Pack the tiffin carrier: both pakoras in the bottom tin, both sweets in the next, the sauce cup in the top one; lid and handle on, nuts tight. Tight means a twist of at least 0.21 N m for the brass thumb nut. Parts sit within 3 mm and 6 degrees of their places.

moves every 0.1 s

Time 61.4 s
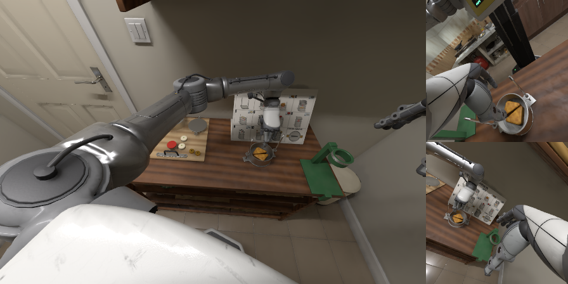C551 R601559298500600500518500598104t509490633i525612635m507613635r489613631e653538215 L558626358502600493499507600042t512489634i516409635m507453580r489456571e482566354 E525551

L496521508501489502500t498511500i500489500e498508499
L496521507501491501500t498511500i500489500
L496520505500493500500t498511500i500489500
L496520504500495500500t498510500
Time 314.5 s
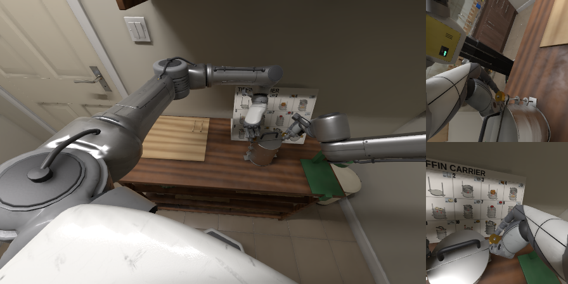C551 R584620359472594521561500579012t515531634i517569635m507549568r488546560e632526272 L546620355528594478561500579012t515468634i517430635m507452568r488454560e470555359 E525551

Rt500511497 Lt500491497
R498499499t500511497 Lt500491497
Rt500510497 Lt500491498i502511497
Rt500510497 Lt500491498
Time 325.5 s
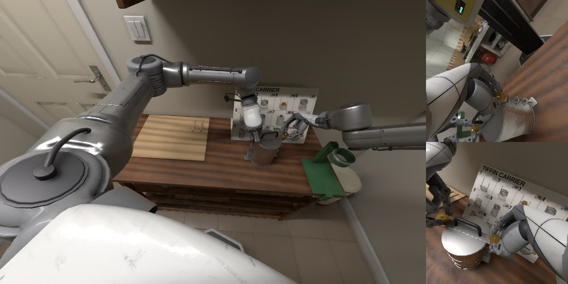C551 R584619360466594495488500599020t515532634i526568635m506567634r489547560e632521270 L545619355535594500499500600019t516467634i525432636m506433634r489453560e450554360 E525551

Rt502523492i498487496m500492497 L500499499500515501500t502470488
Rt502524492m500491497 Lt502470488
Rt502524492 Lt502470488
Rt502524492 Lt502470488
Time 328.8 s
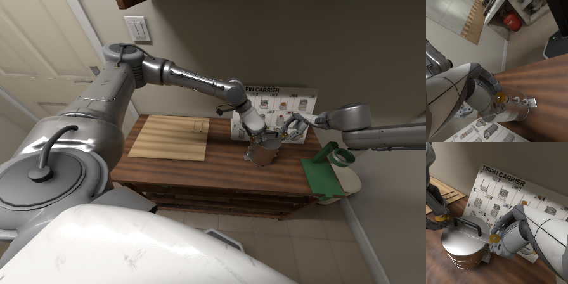C551 R584619360466594495488500599019t515532634i526568635m506567635r489547560e632521271 L545619354528594519443501582030t515473635i526427636m507427636r489457571e436546360 E525551

Rt501523492 Lt502489500i500511500
Rt501523492 Lt500499499i500506499m500506499
Rt501523492i497486495 Lt501491497i499504498m500504498
Rt501523493 Lt502478492i498509496m500509495r500500497
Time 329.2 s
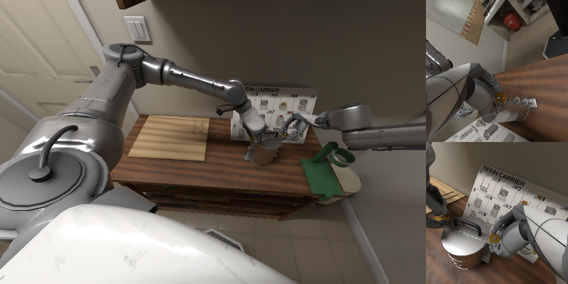C551 R584619360466594495488500599019t516532634i526568635m506567635r489547560e632521271 L545619354528594519443501582022t515471635i526433636m507433636r489457571e436546360 E525551

Rt501523493 L499500499500501500500t504466488i497514495m499513493
Rt501523493 L499499499t504465487i497516495m499515493r500500497
Rt501523492m500493497 L499499498500502500500t504466487i497516494r500500497
Rt501522493i497487495m500494498 L499499498500504500500t504467487i497517494r500500497
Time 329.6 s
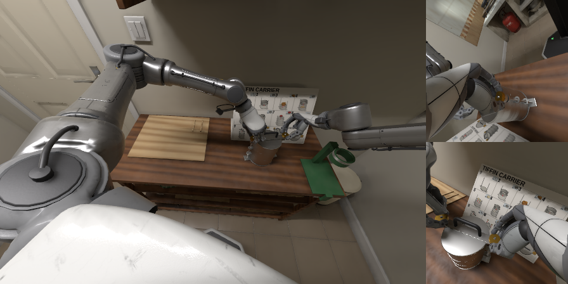C551 R584619360466594495488500599020t515532634i526568635m507567635r489547560e632521270 L546619354529594518445501584019t515468634i526432636m506434635r489456567e436546360 E525551

Rt501521493 L499499499500507500500t503468487r500500497
Rt501522493 L499499500501514500500t503468487r500499497
Rt501522492i498486495m500493497 L499499500501520500500t503468487r500499497
Rt501523492 L499499500500523500500t503468488r500499497
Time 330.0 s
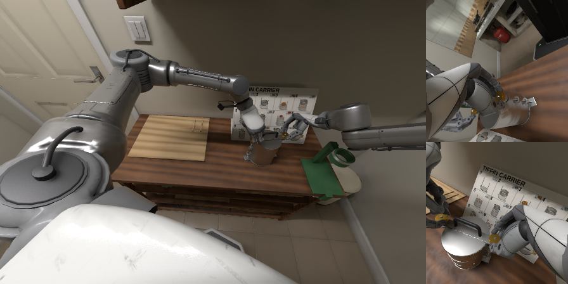C551 R584619360466594495488500599020t515532634i525568635m507567635r489547560e632521271 L545619355532594513461500592018t516467634i526432636m506433636r489456563e439549360 E525551

Rt501523492m500492497 L500499500500524500500t503469487
Rt501524492i498485495 L500499500500524500500t503469487r500499498e525508501
Rt501525491 L500499500500525500500t503469487
Rt501524492 L500499500500525501500t503469487r500498499
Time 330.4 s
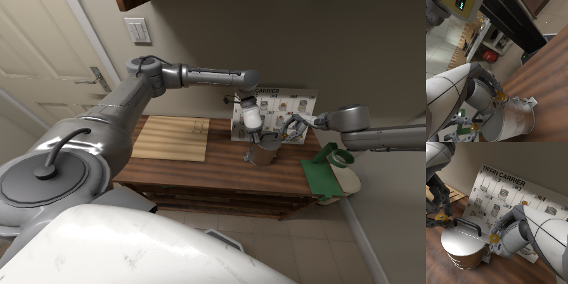C551 R584621360466594495487500599019t516532634i526568635m507567635r489547560e632523271 L545621355535594501495501600018t516467634i526432636m506434636r489455561e448554360 E525551

Rt501524492 L500499500501523501500t503469488i496518493
Rt501524492 L500499499501514500500t503469488
Rt501523492 Lt502469488
Rt501523492 Lt502469488
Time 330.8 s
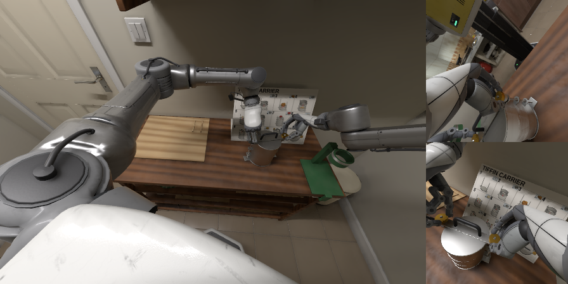C551 R584620360466594495488500599019t516532634i526568635m507567635r489547560e632522270 L545621355534594494516501599019t516467634i525432636m506434636r489453560e454556360 E525551

Rt501523493 Lt502469488
Rt501523493 L500498499500501500500t502469488
Rt501523493m500493498 Lt502469488
Rt501522493 Lt502469488
Rt501522493 Lt502469488i498519493
Rt501521493i497486495 Lt501476492i499514495m500511495
Rt501520493m500494497 Lt500492498i499505499m500504499
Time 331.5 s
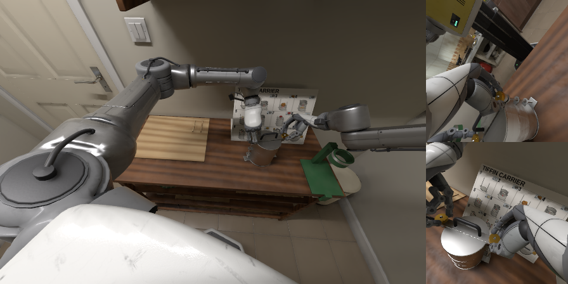C551 R584620360466594495488500599020t515532634i526568635m507567635r489547560e632522271 L545620355534594493516501599019t516467634i526432636m506434636r489453560e454556360 E525551

Rt501520494m500494498 L499499499501500500500t500501500i499500500m500499500
Rt501520494 Li499499500
Rt501522493m500493498
Rt501522493 L500499499500499500500t500500499i499499500m500499500
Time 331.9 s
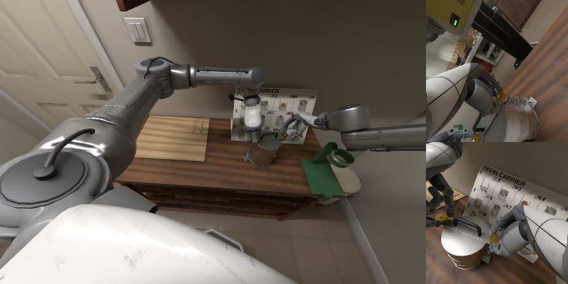C551 R584620360466594495488500599020t515532634i526568635m507568635r489547560e632522271 L545620355534594494516500599023t515470634i525430636m506432636r489453560e454555360 E525551

Rt501522493 L500499498500496500500t500502500i499497500m500497500e499499500
Rt501522493 L499499498500491500500t499506499i500494499m500492499r500501503e495496501
Rt501521493 L498499497500484500500t499509500i500491499m501490499r500503506
Rt501521493 L498499496500470500500t499506500i501495500m501493500r500503507
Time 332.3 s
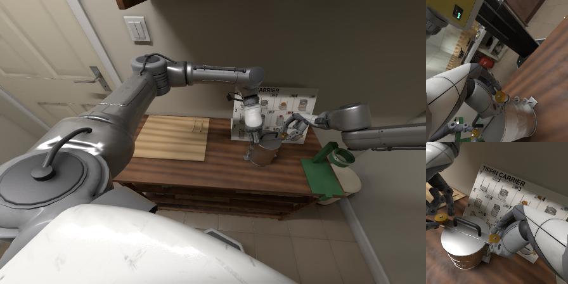C551 R584619360466594495488500599020t516532634i526568635m507568635r489547560e632521271 L545619354534594499503500600035t514475634i525424635m506425635r489455563e450553361 E525551

Rt501521493 L499499497501458500500m501497500r500502507
Rt501521493 L499499497501455500500t500499500e466482498
Rt501521493 L500499496500457499500r500500503
Rt501521493 L501498496499470498500
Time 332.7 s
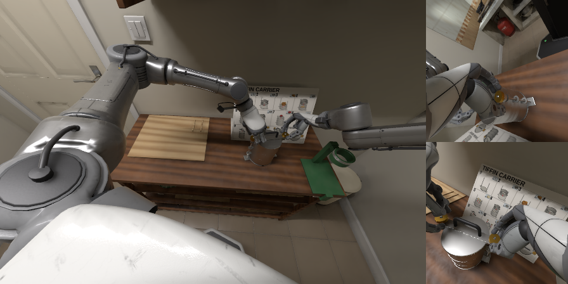C551 R584619360466594495488500599020t515532634i526568635m507568635r489547560e632521270 L546619355528595517451498587040t514477634i526422636m507422635r489457570e438545360 E525551

Rt501521493 L500498496499489498500r500500501
Rt501521493 L499499498500502499500
Rt501521493 L499500499500507499500e505502501
Rt501521493 L499499499500507499500
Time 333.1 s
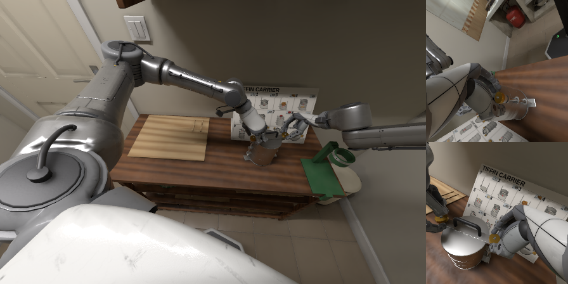C551 R584619360466594495488500599020t515532634i526568635m507568635r489547560e632521271 L545620354527594520440500580039t514477634i526422636m507422635r489457571e436544360 E525551

Rt501521493
Rt501521493
Rt501521493
Rt501521493
Rt501521493
Rt502521493
Rt502521493
Rt502521493 Lt500501500i500502499
Rt502521493 L500499499501500500500t500497500i500505499m500504500
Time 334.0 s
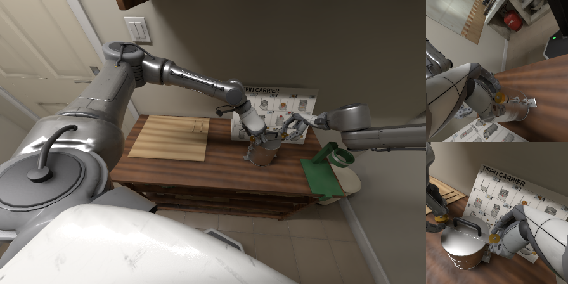C551 R584620360466594495488500599020t515532634i526568635m507568635r489547560e632522271 L545620354528594519443501582039t514477634i526422636m507422635r489457571e436545360 E525551

Rt502521493 Lt501494501i500508500m500507500
Rt502521493 L499499499501500500500t501491500i500510500m500510500
Rt502521493 Lt502490500i500511500m500511500
Rt502521493 Lt502489500i500505500m500507500
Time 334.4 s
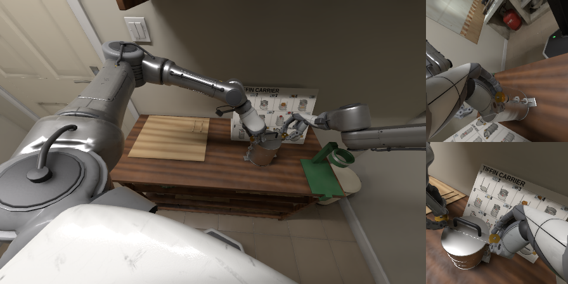C551 R584620360466594495488500599020t515532634i526568635m507568635r489547560e632522271 L545620354528594520443500582023t515470634i526431636m507432635r489457571e436544360 E525551

Rt502521493 Lt500500499i499501500m500500499
Rt502521493 Lt501487496i498507498m500505497r500500499
Rt502521493 Lt502476491i498513495m499511494r500500497
Rt502521493 L499500499500501500500t503468487i498517493m499515493
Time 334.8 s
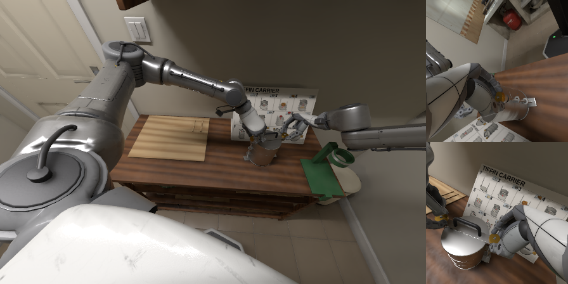C551 R584620360466594495488500599020t515532634i526568635m507568635r489547560e632522271 L545620354528594520443500582021t515469634i526432636m507433635r489457570e436544360 E525551

Rt502521493 L499499499t503469488r500500497
Rt502521493 L499499499500503500500t503469488i497517494m499515494r500500497
Rt502521493 L499499499500505500500t503469488r500500497
Rt502521493 L499499500500510500500t503469488r500500497
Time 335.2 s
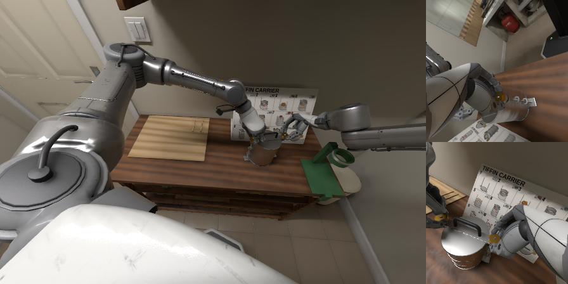C551 R584620360466594495488500599020t515532634i526568635m507568635r489547560e632522271 L545620354529594518447500585019t516468634i527433635m505433635r489457566e437546360 E525551

Rt502521493 L499499500501515500500t503469488r500499497
Rt502521493 L499499500501518500500t503470488r500499497
Rt502521493 L500499500500519501500t503470488r500499497
Rt502521493 L500499500500516501500t503470488r500499498
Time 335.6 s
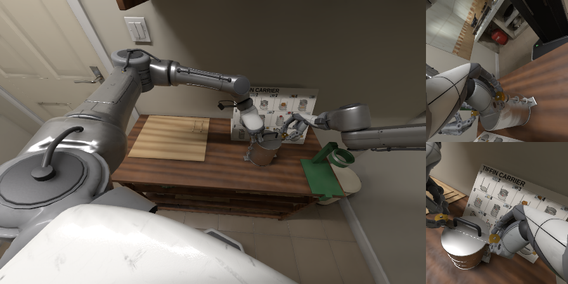C551 R584620360466594495488500599020t515532634i526568635m507568635r489547560e632522271 L545620355532594511468499595018t516467634i527433635m505434635r489455562e441550360 E525551

Rt502521493 L500499499500511500500t502470488
Rt502521493 L500499499500508500500t502470488i496518493m501514493r500498499
Rt502521493 L499499499500498500500t502470488
Rt502521493 Lt502470488
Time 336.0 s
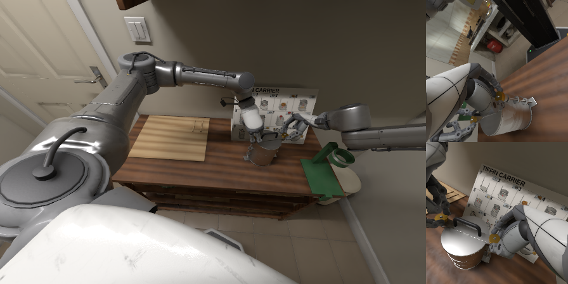C551 R584620360466594495488500599020t515532634i526568635m507567635r489547560e632522270 L545620355533594508477500597018t516467634i526432635m505434635r489453560e443551360 E525551

Rt502521493 Lt502471488
Rt502521493 Lt502470488
Rt502521493 Lt502470488
Rt501514496i498490497m500495498 Lt502470488
Rt500503499i500498499m500499499 Lt502470489
Rt500499500i500501500m500501500 Lt502470489
R499499499500499500500 Lt501470489
R499499499500498500500i500501500m500501500 Lt501470488
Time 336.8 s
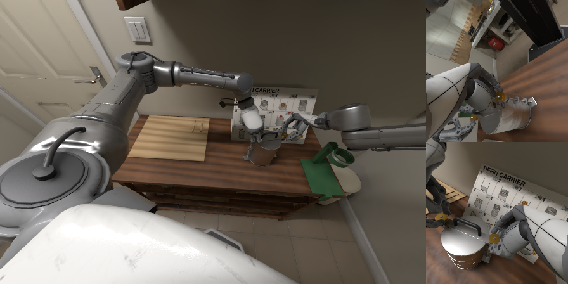C551 R584620360466594495487500599023t515530634i526570635m507569635r489547560e632522271 L545620355533594509474500597018t516467634i526433635m506434635r489453560e442551360 E525551

R499499500500497500500t500499500i500501500m500501500 Lt501470488
R498499502501494500500t499497500i500504500m500504500 Lt501470488
R498500503501488500500t499493500i500507500m500509500r500498504 Lt501470488
R498500503500480500500t499492499i500507500r500497507 Lt501470488
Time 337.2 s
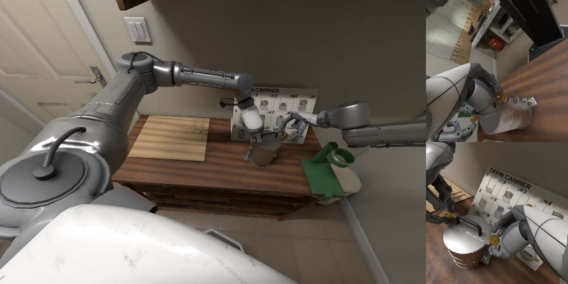C551 R583620361467594493477500597031t515526634i526574635m507573635r489547561e631522273 L545620355533594509474500597018t516467634i526433635m506434635r489453560e442551361 E525551

R497499503500468500500r500497507 Lt501470488
R498498503500465500500t500499500r500499506e481515526 L499499499t501470488
R499498501500478500500r500499504 Lt501470489
Rt500502501r500500503 Lt501471489
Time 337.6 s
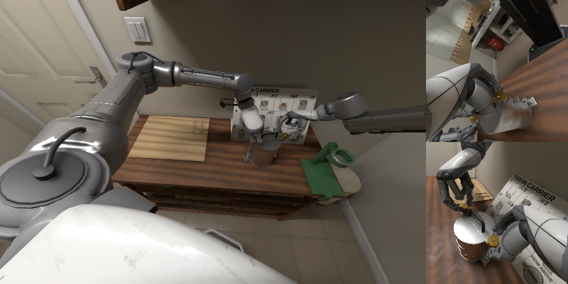C551 R583620361473594480440500580040t514522634i526578635m507578635r489544569e625525281 L545620354533594509474500597018t516467634i526432635m506433635r489453560e442551360 E525551

Rr500500502 Lt500471489
R500499498t500501500 Lt500471489
Lt500470489
Lt500470489
Lt500471489
R499499499 Lt500470488
Lt500470488
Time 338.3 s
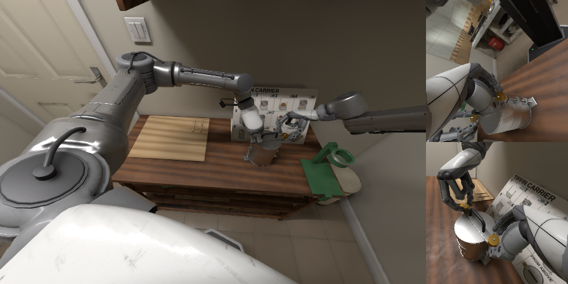C551 R583620361473594480440500580039t514523634i526578635m507578635r489544571e625526281 L545620355533594509474500597018t516468634i526433635m506434635r489453560e442551360 E525551

R499499497500502500500 Lt500470488
R500499496e503505498 Lt500470489
R500499497e502505499 Lt500471489
R500499498500501500500e500504501 Lt500471489
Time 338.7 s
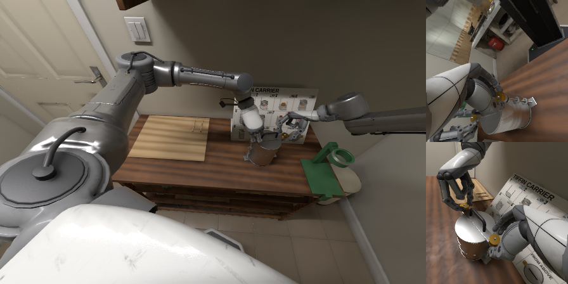C551 R583620360472594480442500581039t514523634i526578635m507578635r489544571e626526280 L545620355533594509474500597018t516468634i526433635m506434635r489453560e442551360 E525551

Re498502503 Lt500470489
Lt499471489
Lt499471489
Rt500502500i500497500m500498500 Lt499470489
Rt501506500i500494500m500494500 Lt499470489
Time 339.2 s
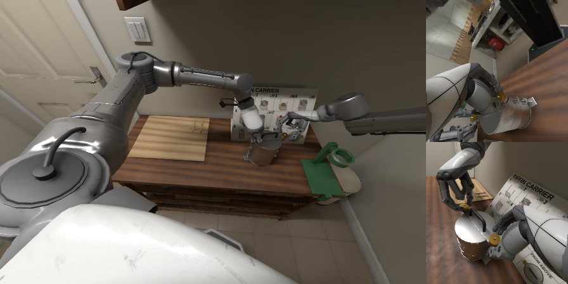C551 R583620360472594480442500582037t514524634i526577635m507577635r489544571e626525280 L545620355533594509474500597018t516468634i526433635m506434635r489453560e442551360 E525551

Rt501509500i500491500m500491500 Lt499470489
Rt502511500i500489500m500490500 Lt499470489
Rt501505500i500489500m500489500 Lt499470488
Rt500498500i499494500m500495500 Lt499470488
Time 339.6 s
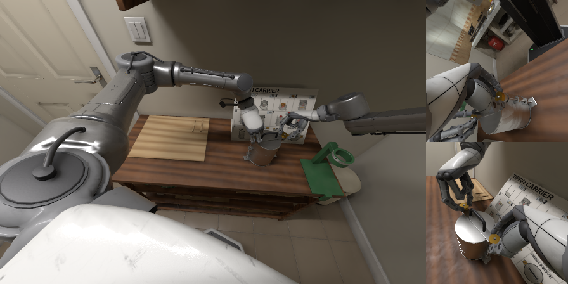C551 R583620360472594480442500582022t515530635i527568636m507568636r489544571e626525280 L545620355533594509474500597018t516468634i526433635m506434635r489453560e442551360 E525551

Rt501510497i498495498m499497498 Lt499470488
R499500498t503524493i498491496m499493496r500500497 Lt499471489
Rt504535487i497486494m499488494 Lt498471489
Rt504535487i497484494m499487494r500500497 Lt498471489
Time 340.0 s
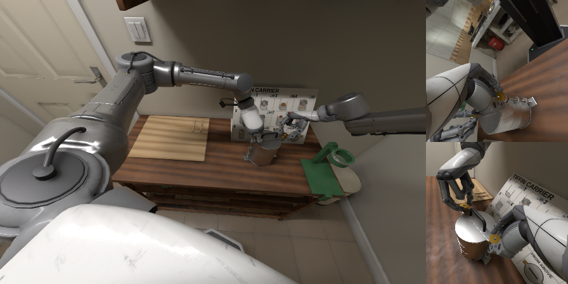C551 R583620360472594480442500582019t515531634i526567636m506567635r489544569e626525280 L545620355533594509474500597018t516468634i526433635m506434635r489453560e442551360 E525551

Rt504534487i497483494m500486494r500500497 Lt498471489
Rt503533487m500486494r500500497 Lt498471489
Rt503533487r500500497 Lt498471489
R499499499500501500500t503533487r500501497 Lt498471489
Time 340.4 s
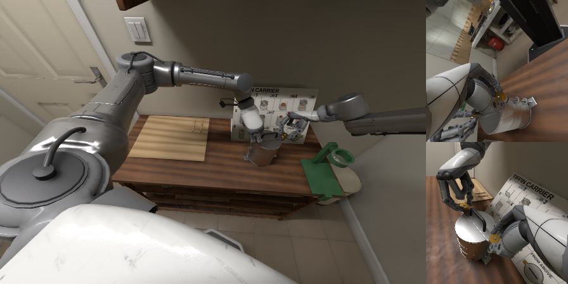C551 R583620360472594480442500582019t515531634i526567636m507566635r489544565e626525280 L545620355533594509474500597018t516468634i526433635m506434635r489453560e442551360 E525551

R499499499500502500500t503533487r500501497 Lt498471489
R499499499500504500500t503533487r500501497 Lt498471489
R499499499500508500500t503533487r500501497 Lt498471489
R499499498500515500500t503533487 Lt498471489
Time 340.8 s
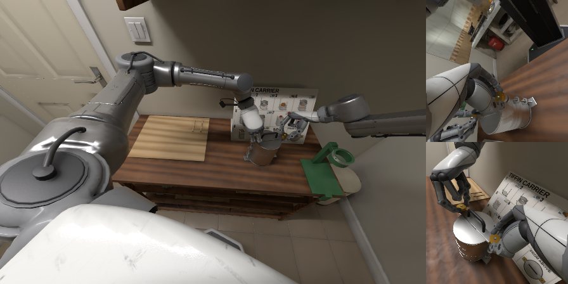C551 R583620360470594483450500587019t515531634i526566636m507566635r489545561e627525278 L545620355533594509474500597018t516468634i526433635m506434635r489453560e442551360 E525551

R500499498500521500500t503533487r500501499 Lt498471489
R500499498500524499500t503533487 Lt497471489
R500499497500524499500t503533487 Lt497471489
R499499497500524500500t503533487 Lt497471489
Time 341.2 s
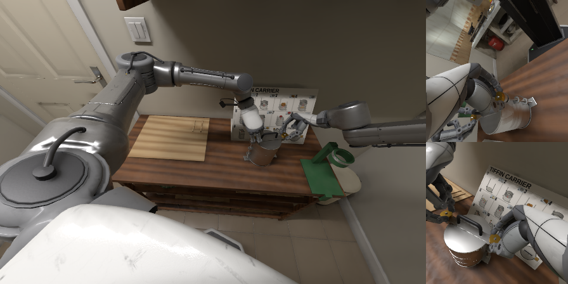C551 R583620360467594493482500598019t515531634i526566636m507566635r489546561e631522273 L545620355533594509474500597018t516468634i526433635m506434635r489453560e442551360 E525551

R499499497500524500500t503533487 Lt497471489
R499499497500524500500t503533487 Lt497471489
R499499498500522500500t503533487 Lt497471489
R499499498500513500500t503533487 Lt497471489
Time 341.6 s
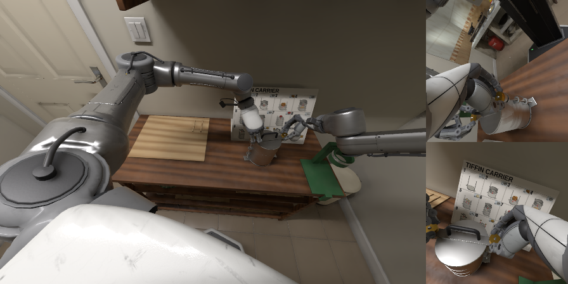C551 R583620360466594504513500599019t515532634i526566636m507567635r489546561e634523269 L545620355533594509474500597018t516468634i526433635m506434635r489453560e442551360 E525551

Rt503533487 Lt497471489
Rt503533487 Lt497471489
Rt502533487 Lt497471489
Rt502533487 Lt497471489
Rt502533487 Lt496471489
Rt502533487 Lt496471489
Rt502533487 Lt496471489
Rt501522493i498489496m499491496 Lt496471489
Rt500505499i500497499m500498499 Lt496471489
R499499499500500500500t500499500i500501500m500501500 Lt496471489
Lt496471489
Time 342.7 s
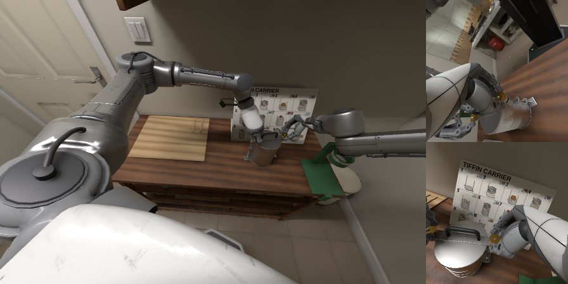C551 R583620360466594504514500599022t515530634i527567636m507568635r489546561e634523269 L545620355533594509474500597018t516468634i526433635m506434635r489453560e442551360 E525551

R499499499500499500500i499501500 Lt496471489
Rt500499500m500501500 Lt496471489
R500499499500497500500t500497500i500504500m500503500 Lt496471489
R500499499500491500500t499494499i500509499m500508499r500499504 Lt496471489
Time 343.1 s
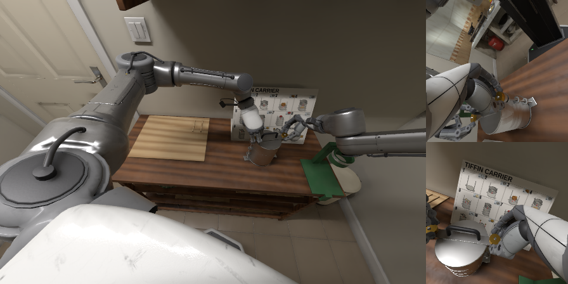C551 R583620360466594504512501599025t515528634i526569636m507570635r489546561e634523269 L545620355533594509474500597018t516468634i526433635m506434635r489453560e442551360 E525551

R500499500500483500500t499493500i500511500m500510500r500499506 Lt496471488
R500499502500472500500t499496500i499507500m500507500r500499506 Lt495471488
R499499502500463500500t500499500r500499506e486504520 Lt495471489
R498499502500458500500i500499500m500500501r500499505 Lt495471489
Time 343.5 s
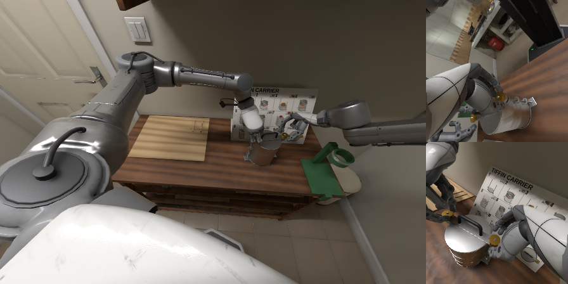C551 R583620360469594489467500594040t514523634i525579636m507579635r489544569e631522273 L545620355533594509474500597019t516468634i526433635m506434635r489453560e442551360 E525551

R499500500500462500500m500499500 Lt495471489
R499498500500478501500 Lt495471489
Lt495471489
Lt495471489
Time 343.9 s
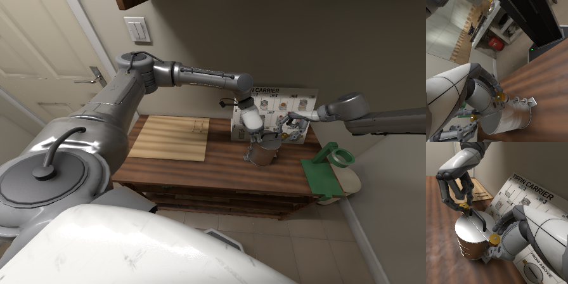C551 R583620360472594480443500582038t514523634i526578636m507578635r489544571e627526279 L545620354533594509475500597019t516468634i526433635m506434635r489453560e442551360 E525551

Lt495471489
Lt495471489
Lt495471489
Lt495471489
Lt494471489
Rt500502500i500497500m500498500 Lt494471489
Rt501505500i500493500m500494500 Lt494471489
Rt501508500i500490499m500491500 Lt494471489
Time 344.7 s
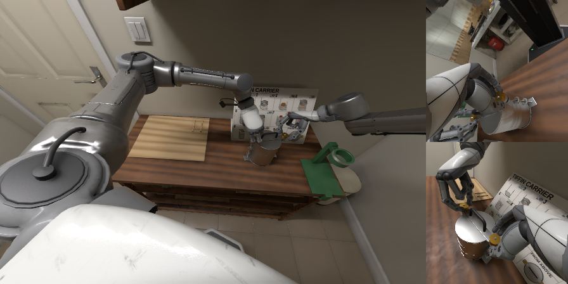C551 R583620360472594480443500582031t515526634i526573636m507574635r489544571e627526279 L545620355533594509474500597019t516468634i526433635m506434635r489453560e442551360 E525551

Rt502510500i500489499m500490500 Lt494471489
Rt502510500i500494500m500489500 Lt494471489
Rt500500499i499500500m500499500 Lt494471489
R499500499t501513496i498494498m500495497r500500499 Lt494471489
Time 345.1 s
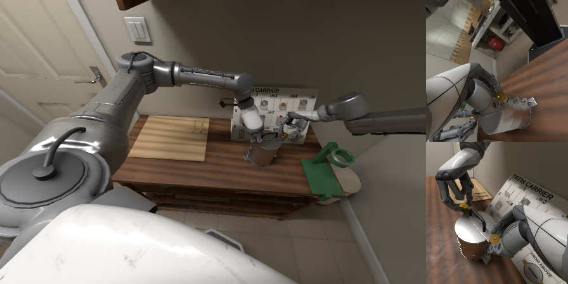C551 R583620360472594480443500582023t515529634i526569636m507569636r489544571e626526279 L545620355533594509474500597019t516468634i526433635m506434635r489453560e442551360 E525551

Rt502525491i498488496m499490494r500500497 Lt494471489
Rt502522493i499489496m499490495 Lt494471489
R500499499500501500500t502523493i498489496m499490496r500500497 Lt494471489
R499499499500502500500t502522493r500500497 Lt494471489
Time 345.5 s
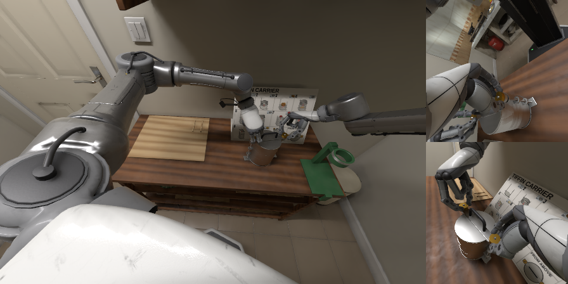C551 R583620360472594480443500582020t515531634i526568635m506567634r489544568e627526279 L545620355533594509474500597019t516468634i526433635m506434635r489453560e442551360 E525551

R499499499500504500500t502522493r500500497 Lt493471489
R500499499500508500500t502522493r500500497 Lt493471489
R500499498500515500500t502522493r500501497 Lt493471489
R500499498500521500500t502522493i498488497r500501497 Lt493471489
